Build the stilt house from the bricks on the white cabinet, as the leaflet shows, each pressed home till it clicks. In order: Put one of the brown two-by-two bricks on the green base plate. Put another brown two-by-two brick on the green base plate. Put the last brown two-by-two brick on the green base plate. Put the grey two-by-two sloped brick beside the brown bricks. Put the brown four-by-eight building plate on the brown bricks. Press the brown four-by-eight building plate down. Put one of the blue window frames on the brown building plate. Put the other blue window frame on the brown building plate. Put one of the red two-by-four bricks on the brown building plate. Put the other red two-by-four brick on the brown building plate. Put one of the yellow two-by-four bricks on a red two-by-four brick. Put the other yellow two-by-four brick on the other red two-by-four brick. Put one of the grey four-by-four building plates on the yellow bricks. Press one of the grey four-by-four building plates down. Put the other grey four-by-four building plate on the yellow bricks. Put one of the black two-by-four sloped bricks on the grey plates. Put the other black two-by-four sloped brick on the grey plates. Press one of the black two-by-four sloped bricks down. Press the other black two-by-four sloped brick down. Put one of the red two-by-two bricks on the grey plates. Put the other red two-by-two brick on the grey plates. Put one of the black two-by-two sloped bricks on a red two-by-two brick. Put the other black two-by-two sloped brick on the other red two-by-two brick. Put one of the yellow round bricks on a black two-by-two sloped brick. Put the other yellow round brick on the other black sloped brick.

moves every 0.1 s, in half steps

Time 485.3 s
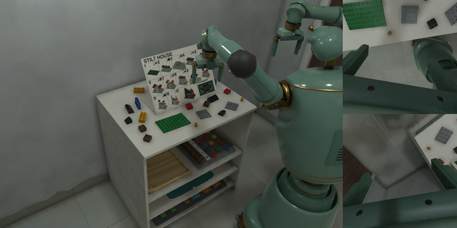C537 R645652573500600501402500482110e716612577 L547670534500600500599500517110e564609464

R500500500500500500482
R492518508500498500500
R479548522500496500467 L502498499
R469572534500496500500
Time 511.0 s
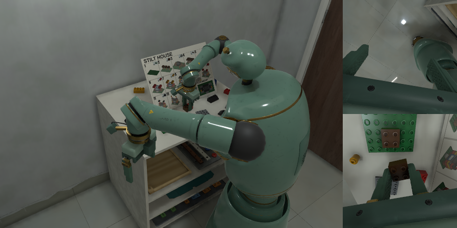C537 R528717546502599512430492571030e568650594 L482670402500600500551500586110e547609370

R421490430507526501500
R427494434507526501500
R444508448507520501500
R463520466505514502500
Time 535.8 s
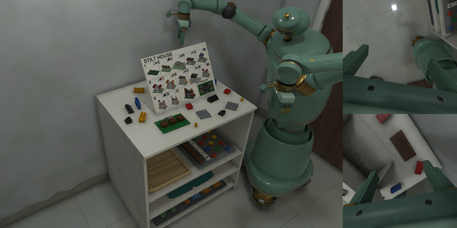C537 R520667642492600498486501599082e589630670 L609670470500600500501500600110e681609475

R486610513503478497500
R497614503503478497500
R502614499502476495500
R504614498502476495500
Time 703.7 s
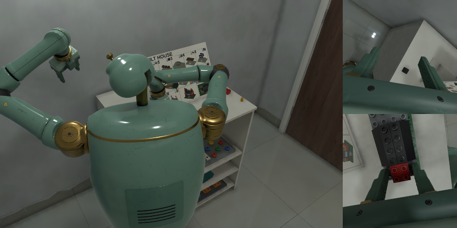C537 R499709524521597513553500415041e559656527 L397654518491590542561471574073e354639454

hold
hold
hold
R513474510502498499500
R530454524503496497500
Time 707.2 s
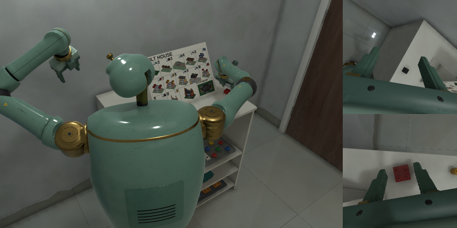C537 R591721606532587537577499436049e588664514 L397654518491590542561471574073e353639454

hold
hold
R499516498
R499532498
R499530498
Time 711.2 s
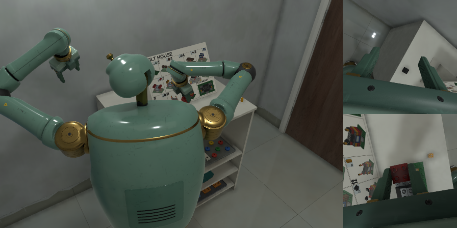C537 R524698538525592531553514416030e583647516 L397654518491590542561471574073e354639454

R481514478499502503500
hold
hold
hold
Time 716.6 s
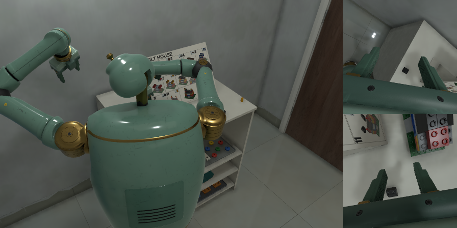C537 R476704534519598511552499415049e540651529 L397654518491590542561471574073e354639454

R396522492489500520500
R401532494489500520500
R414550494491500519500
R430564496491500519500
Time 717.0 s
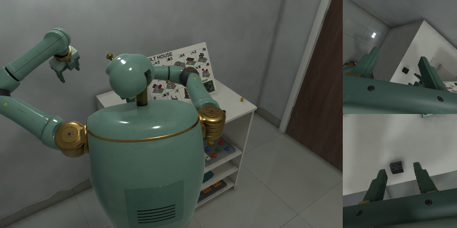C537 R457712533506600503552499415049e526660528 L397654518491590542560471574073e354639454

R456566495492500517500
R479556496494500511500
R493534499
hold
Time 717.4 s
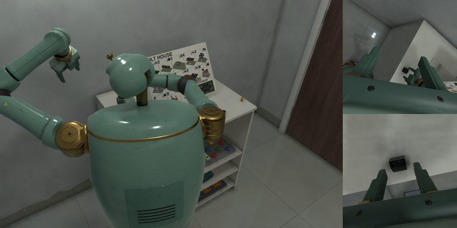C537 R452722533500600499552499415049e524670528 L397654518491590542561471574073e353639454

R499500498501500502500
hold
R502502499
R500520500
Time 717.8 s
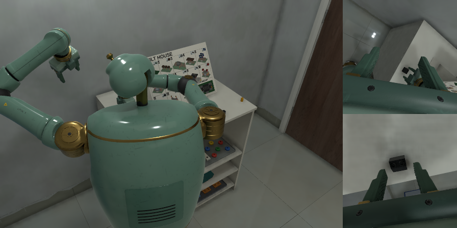C537 R452722533499600499552500415049e525670528 L397654518491590542561471574073e353639454

R496536502
R496534502
R500518500
R501506497
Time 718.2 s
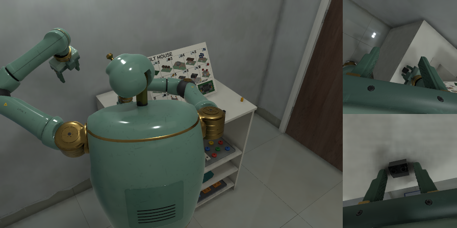C537 R452728533499600499552500415049e524674527 L397654518491590542560471574073e353639454

hold
R500500500
R500500500500502500460
R500500500500502500460
R500498500500500500460
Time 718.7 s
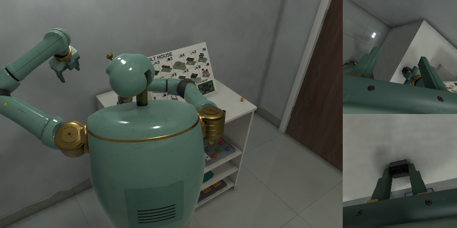C537 R452729533499600499552500414031e524675527 L397654518491590542561471574073e353639454

R500498500500500500490
R501498497500500500490
R501498497500500500490
hold
hold
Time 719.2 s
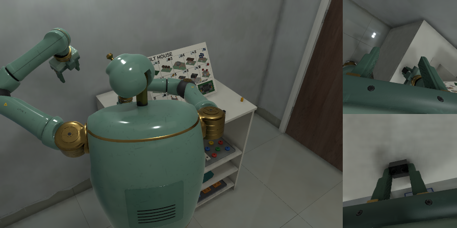C537 R452729533499600499552500414030e524674527 L397654518491590542561471574073e353639454

hold
hold
R504464500501500502500
R513428501502500504500
R538414501502498505500
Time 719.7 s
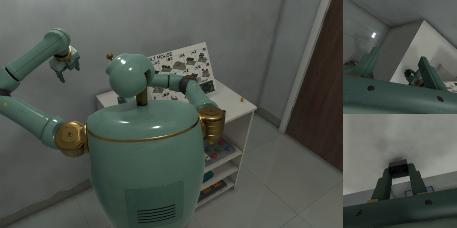C537 R453719533497600500552502415030e526670528 L397654518491590542561471574073e353639454

R562422501501498506500
R582436503501500508500
R595452502501500506500e602490503
R603466500501498506500
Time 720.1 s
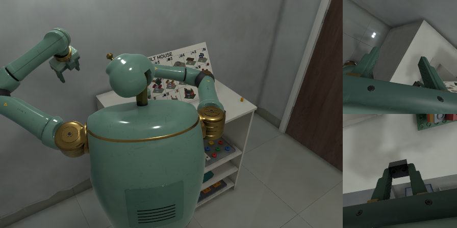C537 R471707534491600502552506415030e544665530 L397654518491590542561471574073e353639454

R606472501501498506500
R606476503501498506500
R606476503501500506500
R606476503501500506500
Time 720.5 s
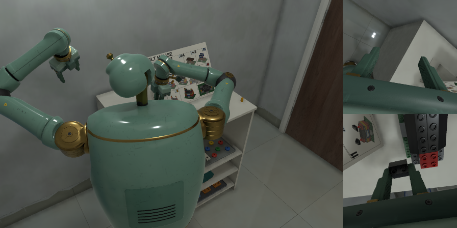C537 R493702535486599503553510416030e567664525 L397654518491590542561471574073e353639454

R606476503501498506500
R604480502500498504500
R599486502500500504500
R577502501500500504500
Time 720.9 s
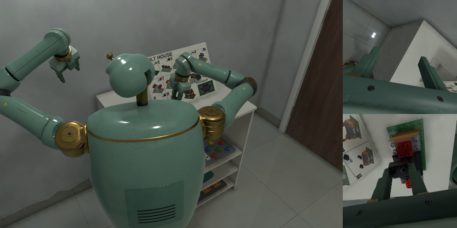C537 R513698535481598504552514416030e588664514 L397654518491590542561471574073e353639454

R553516501
R526516499501498502500
R511506500
R502500499500500500500
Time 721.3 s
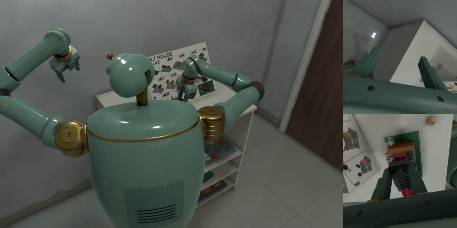C537 R518701535480598504553514417030e595665508 L397654518491590542560471574073e353639454

hold
R500500500
R501506502
R501510502502502499500
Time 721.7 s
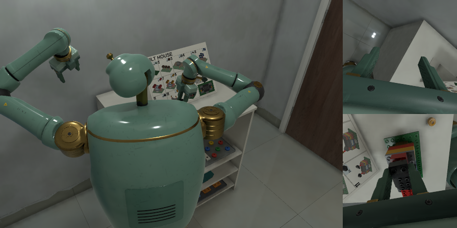C537 R518701536480598504553514416030e595665509 L397654518491590542561471574073e353639454

R501510502
R502508499
R501506497
R499504498
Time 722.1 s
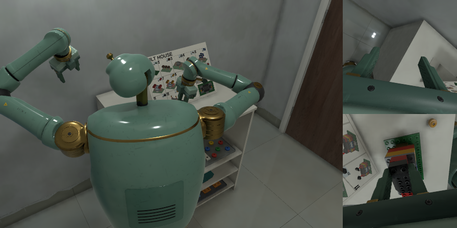C537 R518703536481598505552514416030e595666508 L397654518491590542561471574073e353639454

R495500498
R492500497
R491500500
R493500503
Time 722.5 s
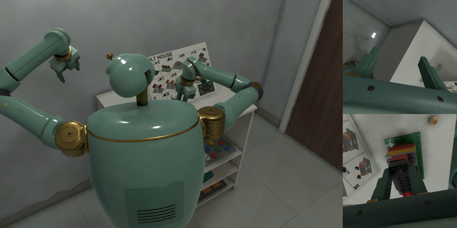C537 R517703536481598505552514416030e594666509 L397654518491590542561471574073e353639454

R494502505498500495500
R495504502497500488500
R496506502497500484500
R496508502496500480500
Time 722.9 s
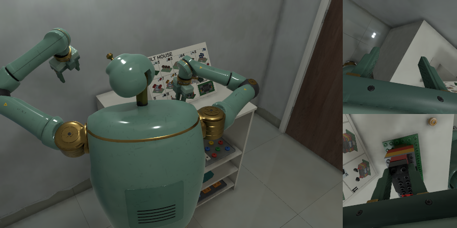C537 R516704536489599502553507416030e590665513 L397654517491590542561471574073e353639454

R496510502496500480500
R498512501496500482500
R500516500
R499518498
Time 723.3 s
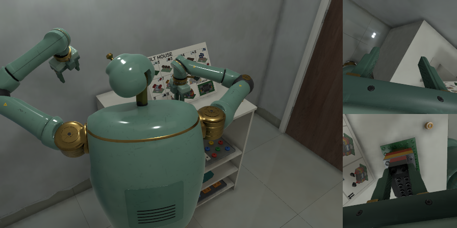C537 R516705537499600500554500416031e585662517 L397654517491590542561471574073e353639454

R499518498
hold
R500508500
R500500500
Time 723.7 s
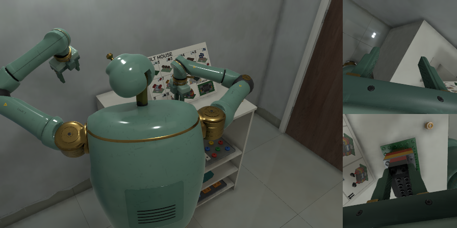C537 R516705537500600500554500416030e585662517 L397654517491590542561471574073e353639454

R500498500
hold
R501498497
hold
R499498498500500500515
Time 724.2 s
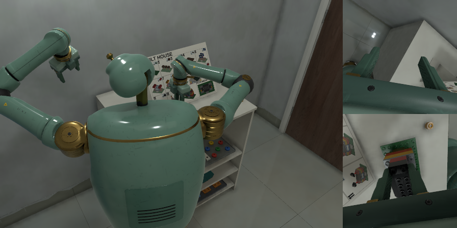C537 R516705537499600500554500416030e585662517 L397654518491590542560471574073e353639454

R499498498500500500510
hold
hold
hold
hold
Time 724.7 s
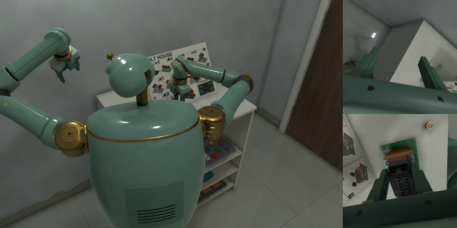C537 R516705536499600500554500416040e585662517 L397654518491590542561471574073e353639454

R515476504501510497500
R535458511502520495500
R563474518504534494500
R588506525505548491509
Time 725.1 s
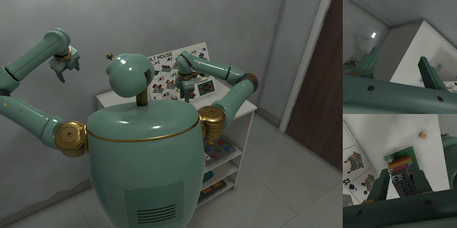C537 R523700539502600502542500409040e588659514 L397654518491590542561471574073e353639454

R602528527503554488500
R603532529501556487500
R602532527501556487500
R602534527501556487500
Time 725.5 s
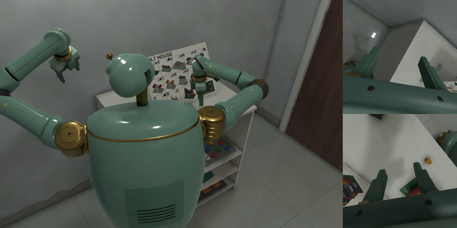C537 R546707545512599499498500400049e598661506 L397654518491590542561471574073e353639454

R601536525501554487500
R601536525499554487500
R597538522497554488500
R590538521497552488500
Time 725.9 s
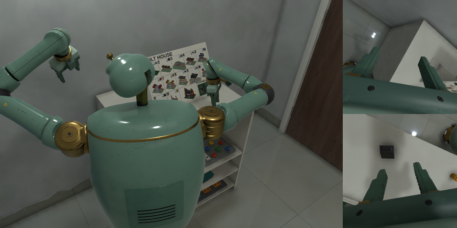C537 R567715550518598491460499408049e603663500 L397654518491590542561471574073e353639454

R568542516495542489500
R543540509497530493500
R521526504498516496500
R507508501
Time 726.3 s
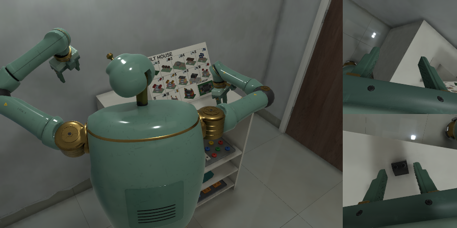C537 R575721552520597485443499418049e603666499 L397654518491590542561471574073e353639454

hold
hold
hold
hold
R500520500
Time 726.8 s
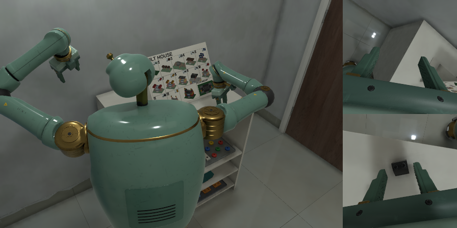C537 R575721552520597485443499418049e603666499 L397654518491590542561471574073e353639454

R499538503
R500536500
R500520500502500499500
R499508498
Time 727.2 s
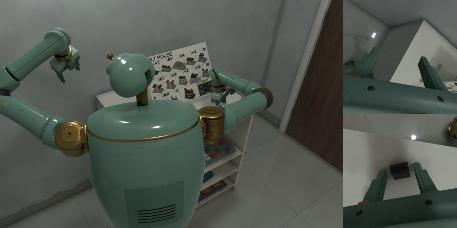C537 R575728553521597485443500418049e603669500 L397654518491590542561471574073e353639454

hold
hold
R500498500500500500460
R500498500500500500460
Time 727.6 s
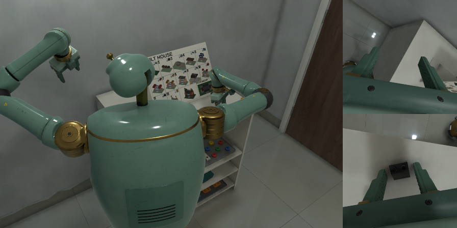C537 R575728553521597486443500418049e603669500 L397654518491590542561471574073e353639454

R500498500500500500462
hold
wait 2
R497476497500482500500
R493454494503464501500
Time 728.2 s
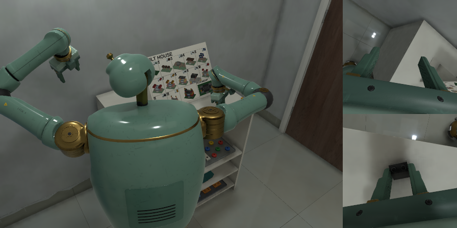C537 R575727553521597487447500415030e603668500 L397654518491590542561471574073e353639454

R484450488503450501500
R476462480503442501500
R469472479501436502500
R467476475501436502500
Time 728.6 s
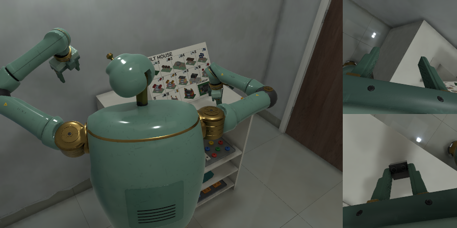C537 R570718550524597498485502401030e605665496 L397654518491590542561471574073e353639454

R464478474501436502500
R462480473503436501500
R463482475502436504500
R460482474502436504500
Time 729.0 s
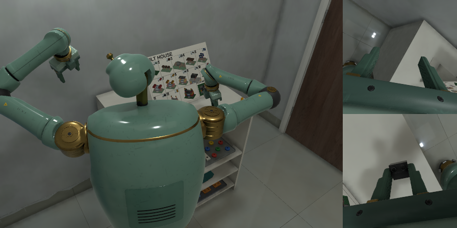C537 R562714544521597510532503405030e607663493 L397654518491590542561471574073e353639454

R460484474499436503500
R459484472499438503500
R459484472500436504500e506488489
R459484472500436504500
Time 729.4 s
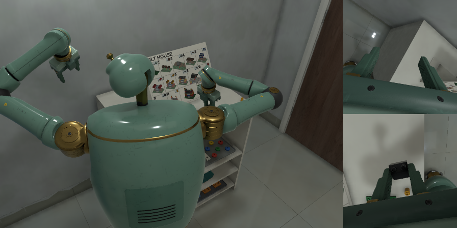C537 R555711539513598517566504425030e609662491 L397654518491590542561471574073e353639454

R458484475500436504500
R456484476499436503500
R454484476499438503500
R453482477497438503500
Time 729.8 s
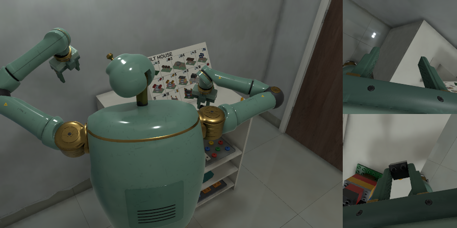C537 R544708533501598521595505469030e609661491 L397654518491590542561471574073e353639454

R453482477497436503500
R453484479499436503500
R454484481499436503500
R452484482496436502500
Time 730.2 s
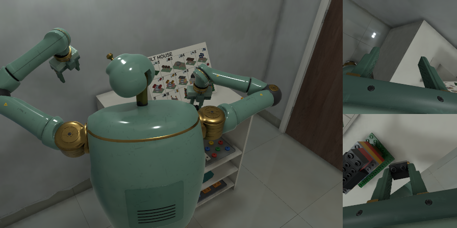C537 R535704529491598517599507515030e607660494 L397654518491590542561471574073e353639454

R451484484496436502500
R452484486496436502500e478486529
R453484488496436502500
R451482489496436502500
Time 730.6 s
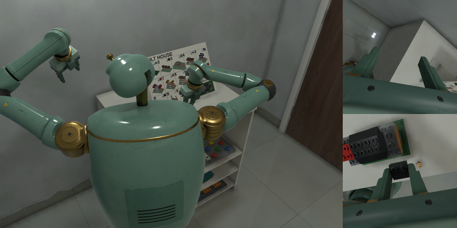C537 R525701526484598509581508558030e602657501 L397654518491590542561471574073e354639454

R450482492496436502500
R453484493498436501500
R453484493497436499500
R453484493497436499500
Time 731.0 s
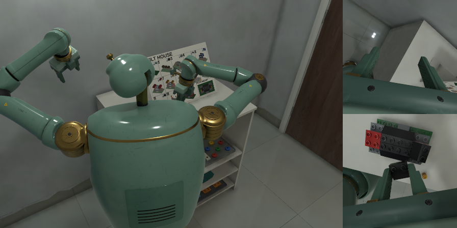C537 R515698525482598498547510588030e594655509 L397654518491590542561471574073e354639454

R454484494497436499500
R455484496497436499500
R455484496497436499500
R455486496497436499500
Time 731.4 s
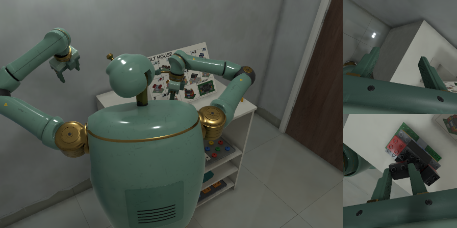C537 R505695524487598489502512599030e583651517 L397654518491590542561471574073e354639454

R455488496499436498500
R456490495499438498500
R462502497499442498500
R469514499499450498500
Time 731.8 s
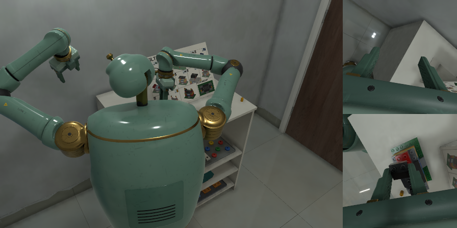C537 R496693524495598483459513590030e570647523 L397654518491590542561471574073e354639454

R482512499500470500500
R495504498501488502500
hold
R502498499500500500500
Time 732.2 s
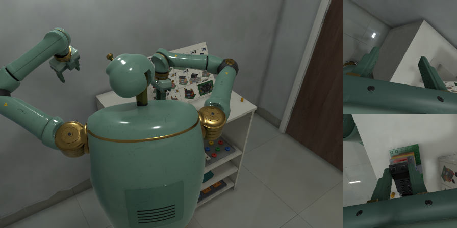C537 R494695524497598483447513583030e567647524 L397654518491590542561471574073e354639454

hold
R500502500
R502514499
R504528498
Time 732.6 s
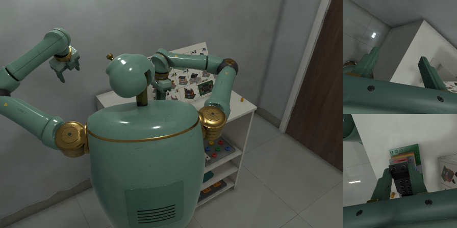C537 R494696524497598482447514584030e567647524 L397654518491590542561471574073e353639454

R505532498
R507526497
R505518498
R504510498
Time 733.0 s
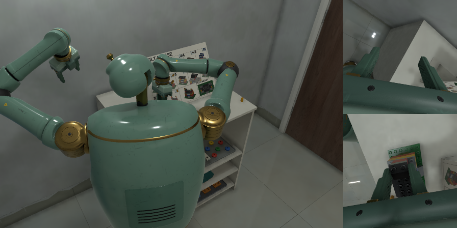C537 R495702524497598482447514584030e568650524 L397654518491590542561471574073e353639454

R502506499
hold
R504500500
R507500501
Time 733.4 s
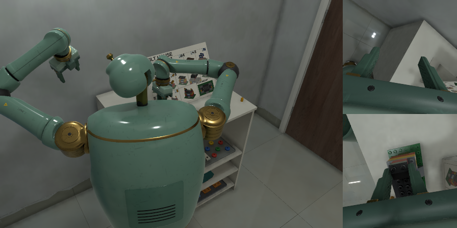C537 R495703524497598482447514584030e568651524 L397654518491590542561471574073e353639454

R508500499
R508500494
R508502492502500504500
R506504495502500510500
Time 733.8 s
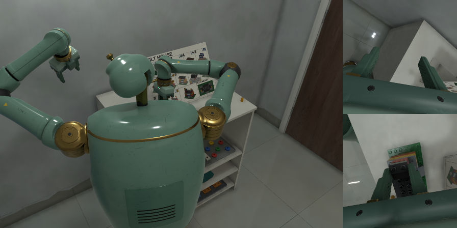C537 R497703523496598483447512584030e571651523 L397654518491590542561471574073e353639454

R505506498503500516500
R505506498504500520500
R504510498504500520500
R504512498503500516500
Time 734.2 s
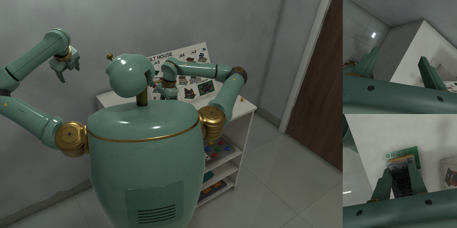C537 R497704523483598486445502584030e578655520 L397654518491590542561471574073e353639454

R502516499
R502520499
hold
hold
